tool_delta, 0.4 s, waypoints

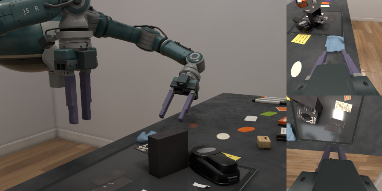R -136 166 635, -1 100 0, -58 0 -81, 24. L 76 246 908, -42 60 -68, -88 -9 47, 50. Camera 300, -1 20 98, 100 3 0

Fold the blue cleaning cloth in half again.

R500500500 L492499498492509517500
